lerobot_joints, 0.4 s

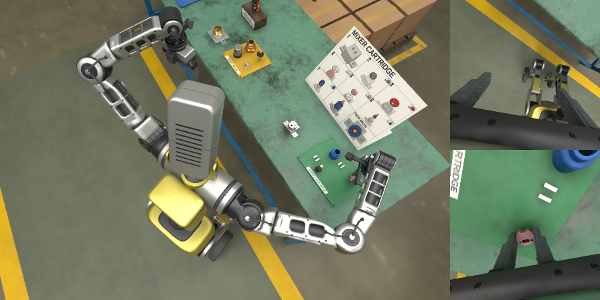R joints 115 69 -113 80 -82 91 -97, 453 -467 25, 0 0 -100, 96 28 0, 27. L joints -3 133 42 101 -38 109 -142, 295 275 288, 0 0 -100, 0 -100 0, 110. Torso joints 233. Base. Camera -89 -230 1048, 28 23 -93, 62 -78 -1
{"right_j1.pos": 114.6, "right_j2.pos": 69.0, "right_j3.pos": -113.2, "right_j4.pos": 80.1, "right_j5.pos": -81.8, "right_j6.pos": 91.4, "right_j7.pos": -96.7, "right_grip.pos": 24, "left_j1.pos": -3.4, "left_j2.pos": 132.8, "left_j3.pos": 42.5, "left_j4.pos": 100.6, "left_j5.pos": -37.7, "left_j6.pos": 108.6, "left_j7.pos": -141.8, "left_grip.pos": 100, "t1.pos": 233.3, "forward.pos": 0.0, "left.pos": 0.0, "turn_left.pos": 0.0}

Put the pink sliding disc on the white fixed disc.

{"right_j1.pos": 118.0, "right_j2.pos": 67.1, "right_j3.pos": -110.8, "right_j4.pos": 78.8, "right_j5.pos": -80.9, "right_j6.pos": 97.1, "right_j7.pos": -90.1, "right_grip.pos": 19, "left_j1.pos": -3.4, "left_j2.pos": 132.8, "left_j3.pos": 42.5, "left_j4.pos": 100.6, "left_j5.pos": -37.7, "left_j6.pos": 108.6, "left_j7.pos": -141.8, "left_grip.pos": 100, "t1.pos": 233.3, "forward.pos": -0.1, "left.pos": 0.0, "turn_left.pos": 0.0}
